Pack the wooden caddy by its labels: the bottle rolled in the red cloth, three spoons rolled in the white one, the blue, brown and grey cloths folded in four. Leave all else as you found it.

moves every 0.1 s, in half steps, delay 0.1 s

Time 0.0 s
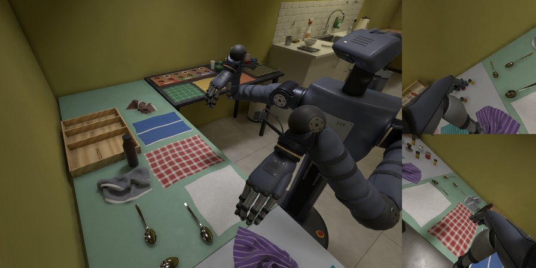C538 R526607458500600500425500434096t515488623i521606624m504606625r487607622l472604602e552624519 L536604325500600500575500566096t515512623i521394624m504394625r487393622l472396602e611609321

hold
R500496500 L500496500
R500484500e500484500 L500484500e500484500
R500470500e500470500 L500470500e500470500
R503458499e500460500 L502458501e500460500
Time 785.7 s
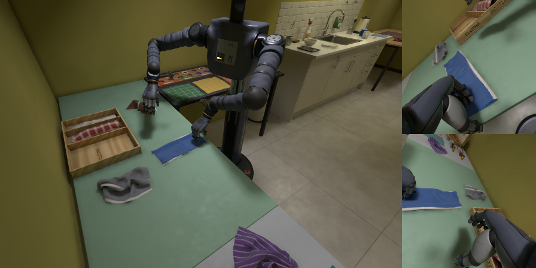C538 R438642499500600500488500401080t515499624i521594625m504594625r487595621l473594607e427582601 L500676478504600503584495554042t515502624i521446625m504445625r488444622l472430609e556588429

hold
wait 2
L505506503
L509504505499502502500
L516504508498502504500
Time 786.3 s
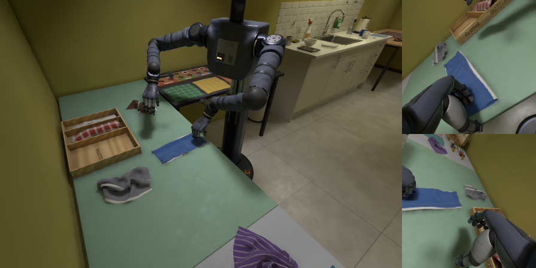C538 R437642499500600500488500401080t515499624i521594625m504594625r487595621l473594607e427582601 L501676478502600502584497554042t515502624i521445625m504445625r488444622l472430609e556589429

L520506510497500505500
L521506511495500506500
L520506510495500506500
L516506508493500510500
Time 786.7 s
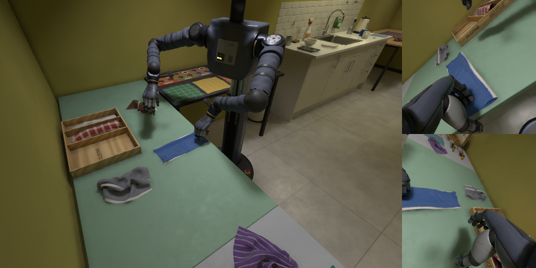C538 R438642499500600500488500401080t515499624i521594625m504594625r487595621l473594607e427582601 L504676480498600499584503554042t515502624i521445625m504445625r488444622l472430609e558592429

L514506507490500515500
L514506507489500517500
L512506506488500519500
L511506506488500519500
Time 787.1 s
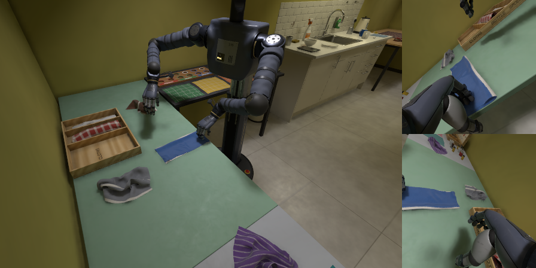C538 R437642499500600500488500401080t515499624i521594625m504594625r487595621l473594607e427582601 L505676481485598490583518553043t515502624i521444625m504444625r488444622l472430609e560598432

L511506506488500519500
L511506506488500519500
L509506505488500519500
L509506505488500519500
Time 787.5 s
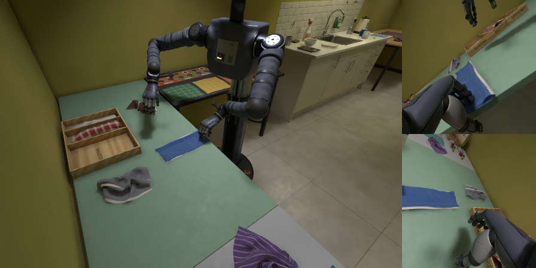C538 R437642499500600500488500401080t515499624i521594625m504594625r487595621l473594607e427582601 L507677482471594481579534550043t515502624i521444625m504444625r488444622l472430609e562604435

L509506505488500519500
L510506507488500519500
L510506507487500520500
L509506505487500520500
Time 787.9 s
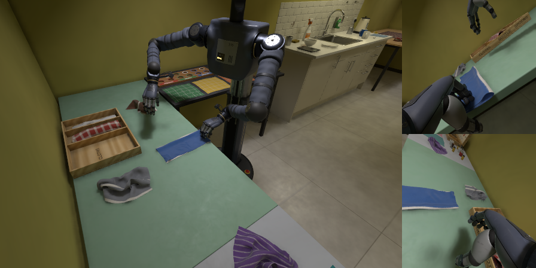C538 R437642499500600500488500401080t515499624i521594625m504594625r487595621l473594607e427582601 L508677483456585472572552546043t515502624i521444625m504443626r488444622l472430609e563610439

L509506505488500519500
L509506505488500519500
L508504506488500519500
L508504506488500519500
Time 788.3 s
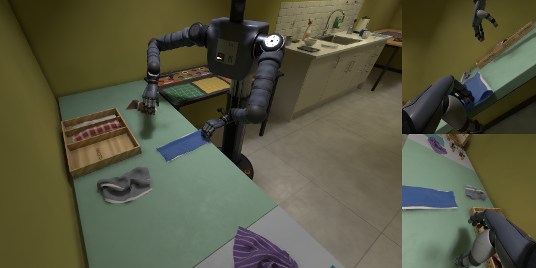C538 R437642498500600500488500401080t515499624i521594625m504594625r487595621l473594607e427582601 L509678484446577465565564541043t515502624i521444625m504443626r488444622l472430609e565615444

L507504504489500517500
L505504503494500512500
L504506502495500509500
L502504501496500507500
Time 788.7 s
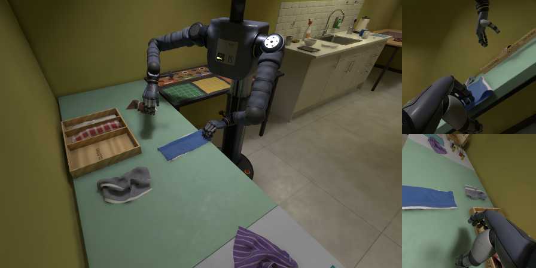C538 R437642499500600500488500401080t515499624i521594625m504594625r487595621l473594607e427582601 L510678484439568461558573537043t515502624i521444626m504443626r488444622l472430609e565619447

hold
L500502500
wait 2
Lt503481500
Lt503474501
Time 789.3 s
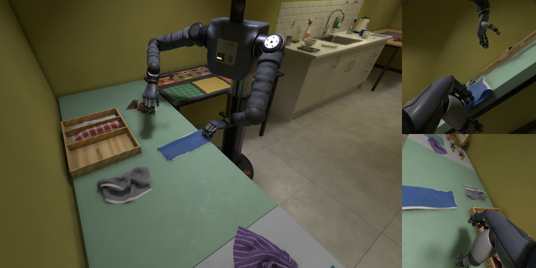C538 R437642499500600500488500401080t515499624i521594625m504594625r487595621l473594607e427582601 L510678484437567460557574536043t515501625i521444626m504443626r488444622l472430609e566619448

Lt503476500
Lt502486500
Lt501494499
hold
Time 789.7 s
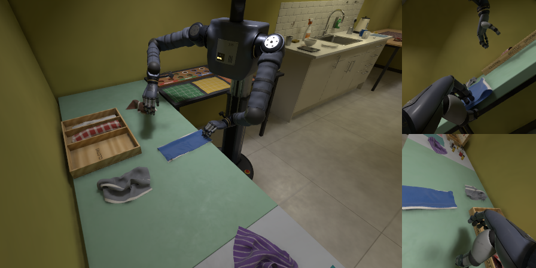C538 R437642499500600500488500401080t515499624i521594625m504594625r487595621l473594607e427582601 L510678484437567460557574536015t519473625i521444626m504443626r488444622l472430609e566619448

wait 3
L502502501
L504502502e512506499
L505502503e520508501
L505502503e520508501
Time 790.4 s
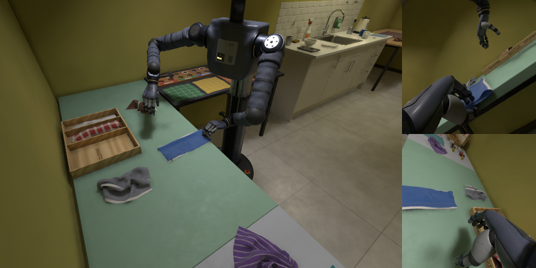C538 R437642499500600500487500401080t515499624i521594625m504594625r487595621l473594607e427582601 L510678484437567460556574536015t519473624i521443626m504443626r488444622l472430609e568620448

L505504503e520506501
Le518506500
hold
hold
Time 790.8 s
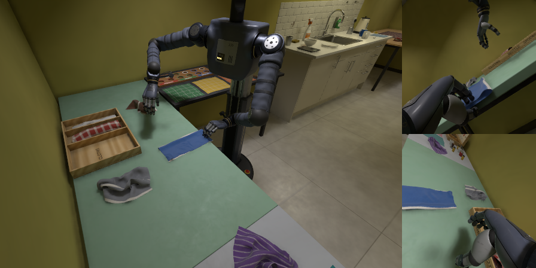C538 R437642499500600500487500401080t515499624i521594625m504594625r487595621l473594607e427582601 L511678485437567460556574536016t519473624i521443626m504442626r488444622l472430609e571621448

hold
Lt500490500
hold
Lt501489500
Lt501491499
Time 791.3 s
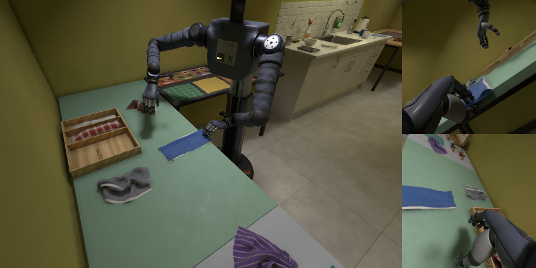C538 R437642499500600500488500401080t515499624i521594625m504594625r487595621l473594607e427582601 L511678485437567460556574536008t519465625i521443626m504442626r488444622l472430609e571621448

hold
hold
hold
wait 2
L502500501t496496500i500508499r500506500l500505500e509502500
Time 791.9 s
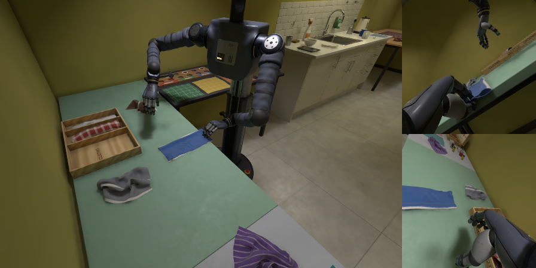C538 R437642499500600500487500401080t515499624i521594625m504594625r487595621l473594607e427582601 L511678485437567460556574536004t519461624i521442626m504442626r488444622l472430609e571621448

L504498502e516502499
Lt496494500i500504499r500506499l500505500e519502499
L502498501t498492499r500505499l500505500
L503498499t499494498i499505498l500506500e519504499
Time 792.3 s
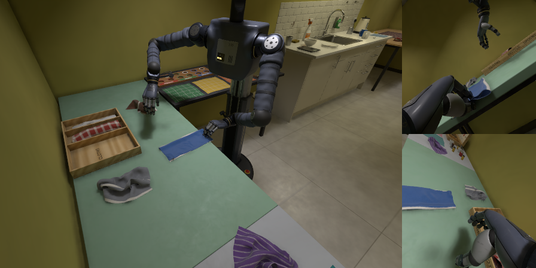C538 R437642499500600500488500401080t515499624i521594625m504594625r487595621l473594607e427582601 L512678485437567460557574536001t515459626i522443627m504443626r487451622l472437609e574622448

L501496498t500490495i499510497m500504498l500513500e521504499
Lt501481492i499516495m501508497l501513500e512502499
Lt502475490i499517494m501509497r500501500
hold
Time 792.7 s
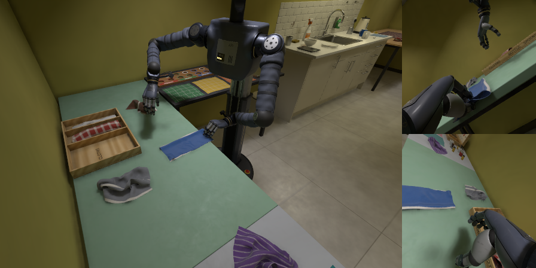C538 R438642498500600500488500401080t515499624i521594625m504594625r487595621l473594607e427582601 L512677485437567460557574536000t516461625i522446626m504445625r487453622l472450609e577622448

hold
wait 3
L500494500502500496500
L500486500504500493500e515496492
L498474499505498491500e529494488
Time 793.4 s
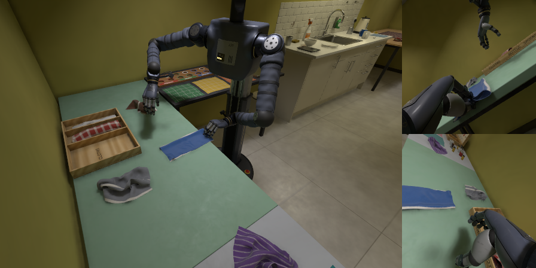C538 R437642499500600500488500401080t515499624i521594625m504594625r487595621l473594607e427582601 L512676485439569461558573537000t516460626i523446626m504445626r487453622l473451609e578622447

L498466499507498490500e533492488
L498464499509498491500e536492487
L498464499508498489500e537494490
L496464498510498485500e532492490
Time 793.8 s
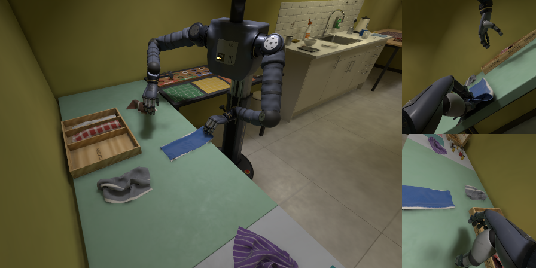C538 R437642499500600500487500401080t515499624i521594625m504594625r487595621l473594607e427582601 L512669485445575464562566542000t516460626i523446626m504445626r487453622l473451609e586620444

L494462495513498484500e518488487
L494462495514498482500e505484482
L494462495514498482500e496482482
L491462495515498481500
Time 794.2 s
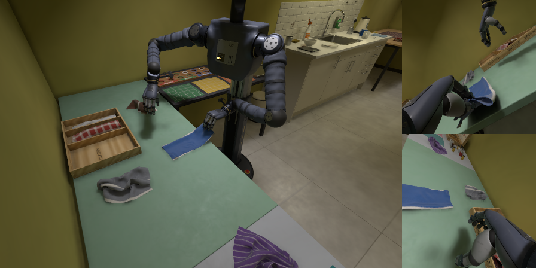C538 R437642499500600500488500401080t515499624i521594625m504594625r487595621l473594607e427582601 L511661484456585471570553549000t516460626i523446626m504445626r487453622l473451609e588617441

L490462493515498481500
L492466494513498480500
L490470493513498480500
L489474492515498481500e479480484
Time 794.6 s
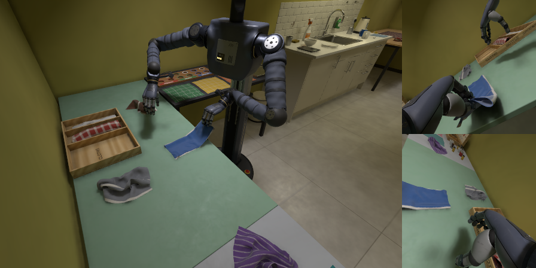C538 R437642498500600500487500401080t515499624i521594625m504594625r487595621l473594607e427582601 L509654483470593480576536555000t516460626i523446626m504445626r487453622l473451609e585614438

L487474491515498481500
L487476491514500478500
L487478491514500478500
L484480487513498480500
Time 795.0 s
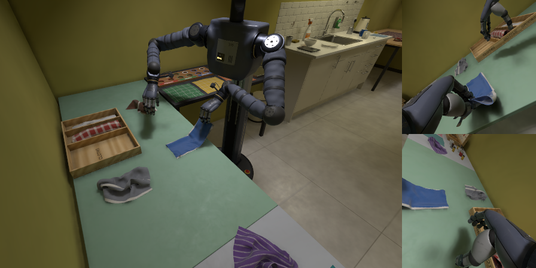C538 R437642498500600500488500401080t515499624i521594625m504594625r487595621l473594607e427582601 L507649482486599490580517558000t516460626i523446626m504445626r487453622l473451609e580609434

L482484486513498480500e469472482
L481492485513500480500e469468482
L479498484513500480500
L476504481513500480500
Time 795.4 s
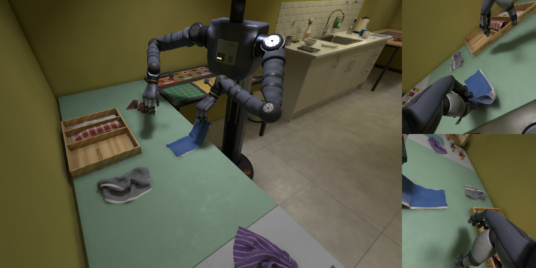C538 R437642498500600500488500401080t515499624i521594625m504594625r487595621l473594607e427582601 L503646479504600502580496560000t516460626i523446626m504445626r487453622l473451609e574604431

L474508480513500480500
L475512483512500481500
L477514483510500485500
L481512485508500489500
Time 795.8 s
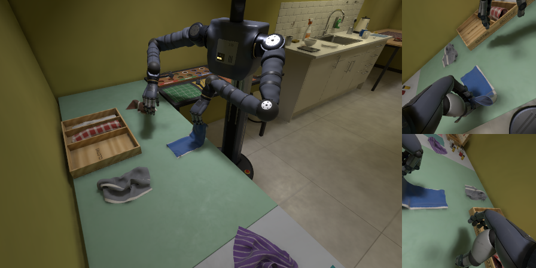C538 R437642498500600500487500401080t515499624i521594625m504594625r487595621l473594607e427582601 L498649475518598511578479558000t516460626i523446626m504445626r487453622l473451609e570602431

L488508489505500494500
L494504495
hold
L500500500500500500500
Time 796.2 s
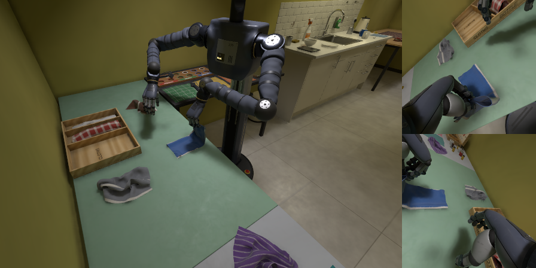C538 R437642498500600500488500401080t515499624i521594625m504594625r487595621l473594607e427582601 L496650474521597513578476558000t516460626i523446626m504445626r487453622l473451609e569602431

hold
hold
L496502495501500498500
L489504492503500495500
L482506486504500493500
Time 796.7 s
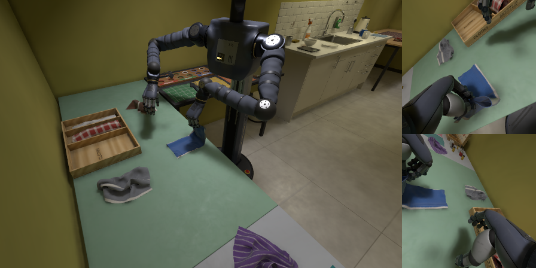C538 R438642499500600500487500401080t515499624i521594625m504594625r487595621l473594607e427582601 L495650473523596514577473558000t516460626i523446626m504445626r487453622l473451609e568602431

L477508483506498492500
L476510481506498492500
L476510481505500491500e480490499
L478510482505500491500
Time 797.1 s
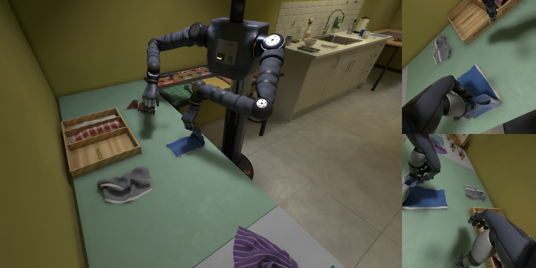C538 R437642498500600500488500401080t515499624i521594625m504594625r487595621l473594607e427582601 L490653468530594519575465557000t516460626i523446626m504445626r487453622l473451609e564600432

L478510482506500492500
L477512483505500494500
L477514483504500493500
L477514483504500493500
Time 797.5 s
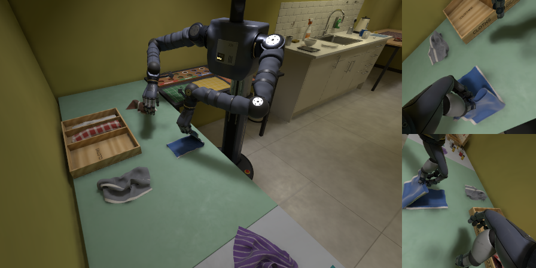C538 R437642498500600500488500401080t515499624i521594625m504594625r487595621l473594607e427582601 L486655465535591522573459555000t516460626i523446626m504445626r487453622l473451609e560600433

L477514483505500494500
L480516483505500496500
L480516483503500495500
L479516484503500495500
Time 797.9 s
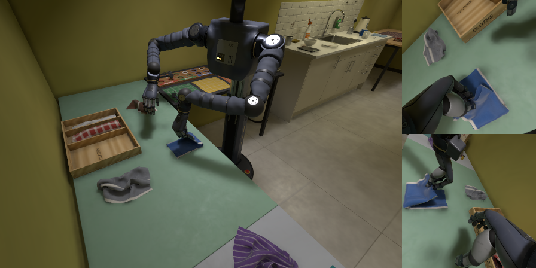C538 R437642498500600500487500401080t515499624i521594625m504594625r487595621l473594607e427582601 L480659461540588525570453554000t516460626i523446626m504445626r487453622l473451609e556600435

L479516484503500495500
L480518483503500495500
L481518485503500495500
L481518485503498495500
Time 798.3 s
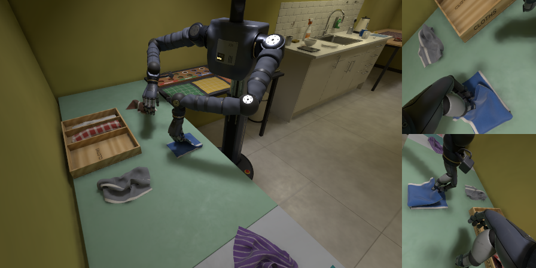C538 R437642498500600500487500401080t515499624i521594625m504594625r487595621l473594607e427582601 L476663458544586528568448552000t516460626i523447626m504445626r487453622l473451609e551600438

L481518485505498496500
L481520485505500496500
L482522486503500495500
L483518489502500496500
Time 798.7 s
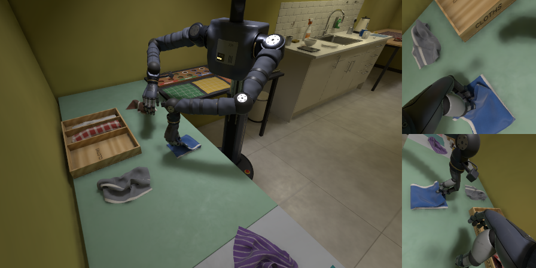C538 R437642498500600500487500401080t515499624i521594625m504594625r487595621l473594607e427582601 L472667455547583530566444551000t516460626i523447626m504445626r487453622l473451609e545600441

L485516490502500496500
L491512491
L494508495501500498500
hold
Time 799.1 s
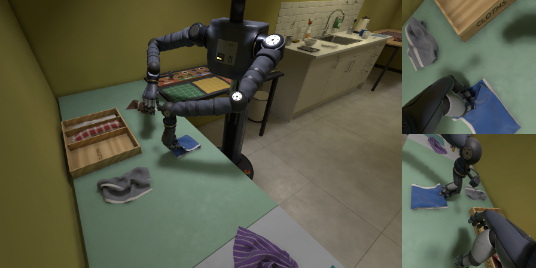C538 R437642499500600500488500401080t515499624i521594625m504594625r487595621l473594607e427582601 L470670453549582532564442550000t516460626i523447626m504445626r487453622l473451609e541600444

hold
L500500500
hold
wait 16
L496500498t501476491i497514495m500506497r500499500
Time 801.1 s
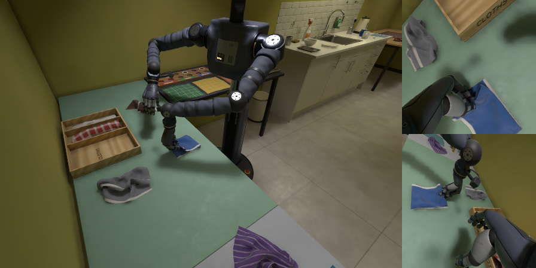C538 R437642499500600500488500401080t515499624i521594625m504594625r487595621l473594607e427582601 L470670453549582532564442550000t516460626i523447626m504445626r487453622l473451609e541600444

L494500495t501486495i497506497m500501498r500494500l498494501
L492500494499502502500t500503498i499491500m500493499r500487500l498487501
L492502494t500512499i499488499m500489500r500484501l499481501
L494502495t500515499i499488499m500490500r501490500l501487500
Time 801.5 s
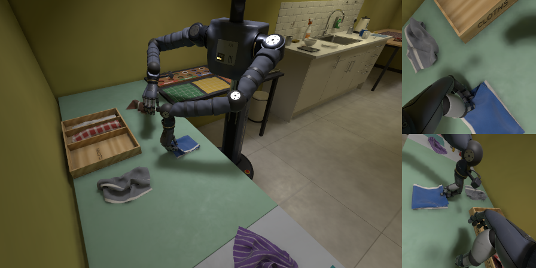C538 R437642499500600500487500401080t515499624i521594625m504594625r487595621l473594607e427582601 L468670452548582531565443550014t515466624i522438626m504437625r487439622l471435610e540600445

L494502495t500511500i499493499r500492500
Lt500504500m500498500l501498499
hold
hold
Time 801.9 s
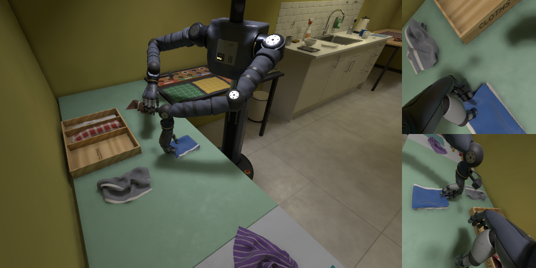C538 R437642498500600500488500401080t515499624i521594625m504594625r487595621l473594607e427582601 L467670451548582531565443550025t515473624i521433625m504433625r487433622l472432609e539599446

Li500501500
L500500500t500504500i500496500m500496500r500495500l500495500
L493498496499500502500m500495500
L485498490498500504500t500504500m500496500
L479494484497500505500
L478492482495500506500
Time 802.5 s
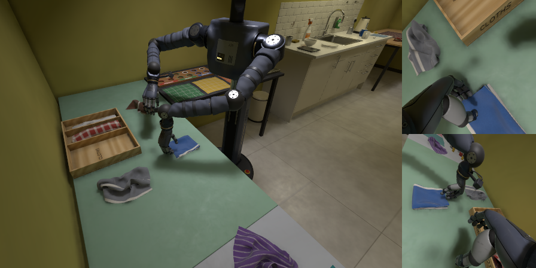C538 R437642499500600500487500401080t515499624i521594625m504594625r487595621l473594607e427582601 L464670449546583530566445551034t515477624i521429625m504429625r487428622l472427609e537598447

L482486484492500511500
L485480485489500517500e519490476
L492474485488500519500
L498470487488500519500
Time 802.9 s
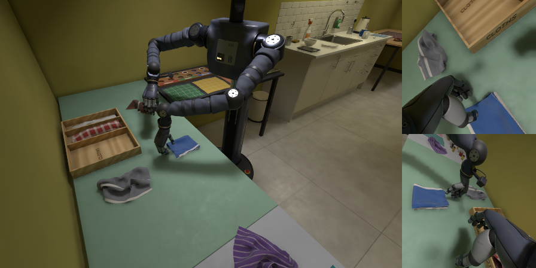C538 R437642499500600500488500401080t515499624i521594625m504594625r487595621l473594607e427582601 L460667446538589524571455554034t515478624i521429625m504429625r487428622l472427609e540596443

L503470490490502520500
L509472491490504520500
L514472490490504520500
L516472486491506518500
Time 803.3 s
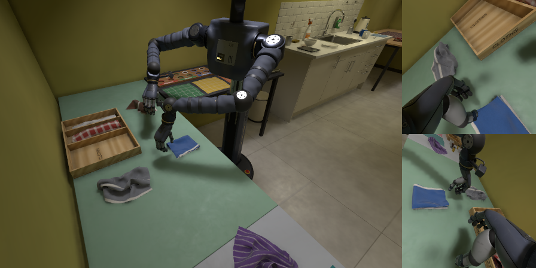C538 R437642499500600500488500401080t515499624i521594625m504594625r487595621l473594607e427582601 L461660443523596514579473556034t515478624i521429625m504429625r487428622l472427609e549596436

L517476484492506516500
L516478486493504514500
L514484490495502509500
L511488492497502505500
